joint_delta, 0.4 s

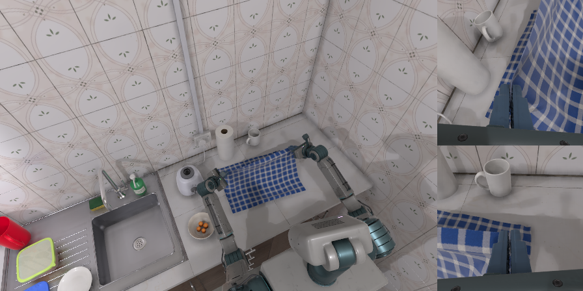R joints 17 32 102 37 -64 -3, 686 -399 1057, 79 14 -59, 17 -98 0, 2. L joints 28 -11 90 36 -80 -83, 705 10 1049, 46 -72 -52, -86 -21 -47, 2. Torso joints 857. Camera -10 277 2236, 60 -20 -77, -41 -91 -8

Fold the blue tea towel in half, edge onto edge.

R546468411520481411499 L513494441461550509498
